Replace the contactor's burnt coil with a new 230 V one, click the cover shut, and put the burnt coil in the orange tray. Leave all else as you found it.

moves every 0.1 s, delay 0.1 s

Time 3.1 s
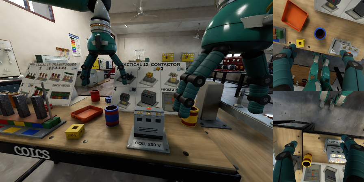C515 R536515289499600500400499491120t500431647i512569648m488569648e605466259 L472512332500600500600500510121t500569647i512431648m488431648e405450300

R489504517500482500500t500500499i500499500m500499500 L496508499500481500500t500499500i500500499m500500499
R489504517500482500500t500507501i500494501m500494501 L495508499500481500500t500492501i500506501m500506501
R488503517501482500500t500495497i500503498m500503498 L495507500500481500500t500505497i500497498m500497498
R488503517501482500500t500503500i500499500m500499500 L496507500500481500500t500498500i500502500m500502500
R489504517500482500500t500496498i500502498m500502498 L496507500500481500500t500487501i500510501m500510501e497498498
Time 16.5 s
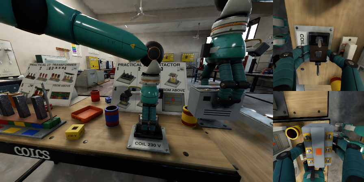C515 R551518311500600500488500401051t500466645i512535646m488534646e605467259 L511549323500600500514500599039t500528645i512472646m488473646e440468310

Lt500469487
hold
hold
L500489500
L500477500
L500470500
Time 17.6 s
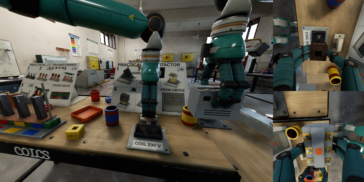C515 R551518311500600500488500401051t500466645i512535646m488534646e605467259 L511532323500600500514500599038t500527644i512473646m488473646e438460310

hold
hold
L493495503
L484491507
L470492514
L458498520
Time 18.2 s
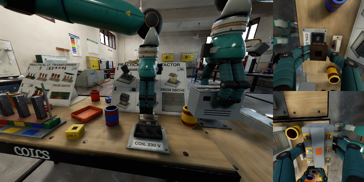C515 R551518311499600500488500401051t500466645i512535646m488534646e605467259 L508530324500600500514500599038t500527644i512473646m488473646e435458309

Rt500531490i500471492 L452500523
L451500523
L451499523e465495490
L451499523
L451499523
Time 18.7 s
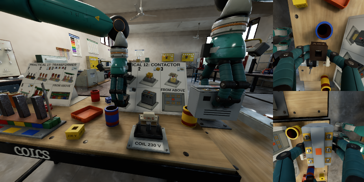C515 R551518311499600500488500401051t500466645i512534646m488534646e605467259 L483529336500600500514500599038t500527644i512473646m488473646e415457305

L451500523
L451499523
L451500523
L451499523
L452501522
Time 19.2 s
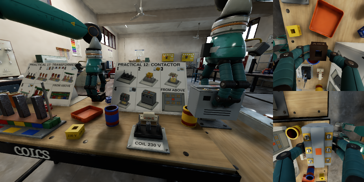C515 R551518311499600500488500401051t500466645i512534646m488534646e605467259 L456529348501600500514500599038t500527644i512473646m488473646e401457299

L458510520
L465521516e494506497
L479525510
L492522504
L499514501
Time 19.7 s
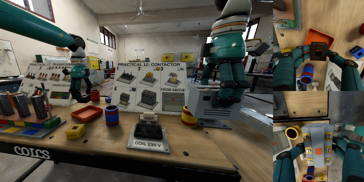C515 R551518311500600500488500401051t500466645i512534646m488534646e605467259 L436536357501600500513500599038t500527644i512473646m488473646e396460296

hold
hold
hold
L505508497
L509517494501500500500
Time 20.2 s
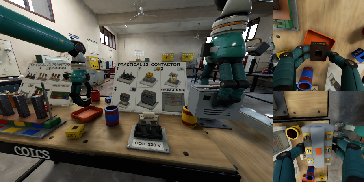C515 R551518311500600500488500401051t500466645i512534646m488534646e605467259 L435540358500600500513500599038t500527644i512473646m488473646e396461297

L507524495
L503525498
L501520499
L500513499t500476491i500520494m500520494
L500505500t500492498i500507499m500507499
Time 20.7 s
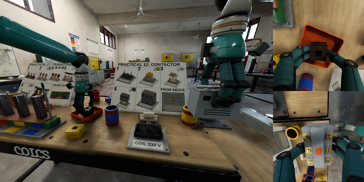C515 R551518311500600500488500401051t500466645i512534646m488534646e605467259 L438552356500600501514499599038t500527644i512473646m488473646e398466298

Lt500501500i500499500m500499500
Lt500502500i500498500m500498500
Lt500503500i500497500m500497500
Lt500503500i500496500m500496500
Lt500510500i500491500m500491500
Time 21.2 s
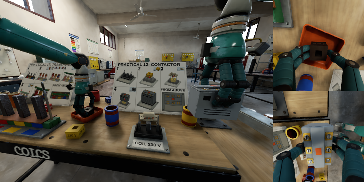C515 R551518311500600500488500401051t500466645i512534646m488534646e605467259 L438553356500600501514499599044t500531645i512470646m488470646e398467298

Lt500508501
hold
hold
Lt500501500
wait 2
L500488500
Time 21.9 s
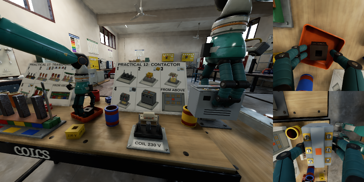C515 R551518311500600500488500401051t500466645i512534646m488534646e605467259 L438553356500600501514499599061t500540645i512462646m488462646e398467298

L500476500
L500464500
L500460498t500501500i500499500m500499500
L501464490500499500500
L502474480499497500500t500503500i500497500m500497500
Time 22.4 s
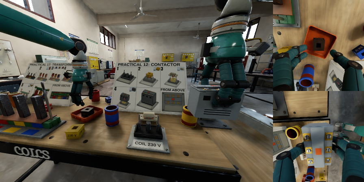C515 R551518311500600500488500401051t500466645i512534646m488534646e605467259 L438537355500600502513498599062t500540645i512461646m488461646e395461296

L504486467499495500500t500502500
L506496456499493500500t500503500i500496500m500496500
L506500450500492500500e482488482
L506501450500492500500t500503500i500497500m500497500
L506506455499493500500
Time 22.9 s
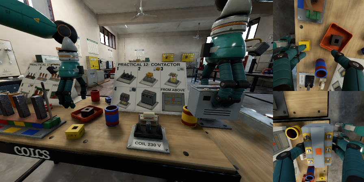C515 R551518311499600500488500401051t500466645i512534646m488534646e605467259 L441532334500600502502498600069t500543645i512457646m488457646e387454288

L504513463499495500500
L502518478499497500500
L501520491
L501513498
hold
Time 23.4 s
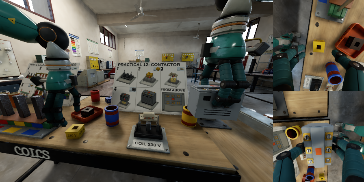C515 R551518311500600500488500401051t500466645i512534646m488534646e605467259 L443540320499600500495499600072t500545645i512456646m488456646e383454284

hold
L500500500
L500502500t500499500i500501500m500501500
L502509501t500495500i500503500m500503500
L504517503500501499500t500497500
L505525503499502499500t500492500i500506500m500507500
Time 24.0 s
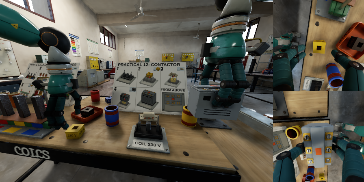C515 R551518311500600500488500401051t500466645i512534646m488534646e605467259 L443542321500600500495499600069t500543645i512457646m488457646e383456285

L504527502t500497500i500503500m500503500
L502522501500501500500t500490500i500510500m500510500
L501515500t500488500i500512500m500512500
Lt500489500i500512500m500512500
L500502500t500494498i500505499m500505499
